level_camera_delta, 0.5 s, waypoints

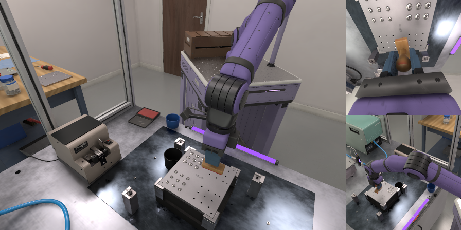R 119 380 367, 0 100 0, 47 0 89, 30. Camera 573, 1 56 83, 100 -1 0

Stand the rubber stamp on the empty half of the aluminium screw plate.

R505530489500500500492
